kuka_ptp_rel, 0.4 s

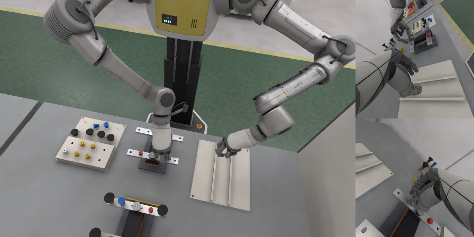R joints 94 24 -122 106 32 -53 124, 606 54 126, 0 0 -100, 98 21 0, 9, tips 16 37 134, 25 63 135, 6 61 135, -11 46 60. L joints 36 74 -54 117 87 -43 -26, 540 296 134, 0 0 -100, -37 93 0, 40, tips 14 -23 134, 26 -79 135, 7 -79 135, -11 -43 71. Torso joints 882. Base. Camera 968 137 860, -59 -8 -80, -20 98 5

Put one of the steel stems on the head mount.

R: PTP_REL {A1 -0.02, A2 0.20, A3 0.03, A4 0.32, A5 -0.14, A6 -0.16, A7 0.04}
R: GRIP(0.0)
R: SET_thumb({thumb_x -1.0, thumb_y 0.0, thumb_z 0.0})
